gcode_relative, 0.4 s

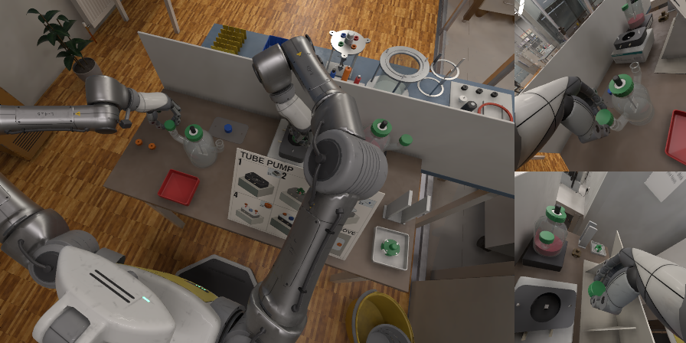R 620 -165 253, -1 0 -100, -40 -91 1, 27, tips 15 29 134, 26 72 135, 6 71 135, -11 47 60. L 559 263 188, -1 0 -100, -81 59 0, 27, tips 15 -28 134, 27 -72 136, 7 -70 135, -11 -47 60. Base. Camera 185 -205 931, 38 16 -91, 35 -94 -2

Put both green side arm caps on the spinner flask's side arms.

T1 G91 G1 X-2.9 Y60.4 Z3.4 A0.3 B-0.1 C32.9 S11.5
T1 M100 (thumb) -1.0 0.4 -0.5
T2 G91 G1 X0.0 Y0.0 Z0.0 A0.0 B0.0 C0.0 S11.9
T2 M100 (thumb) 0.0 1.0 0.0
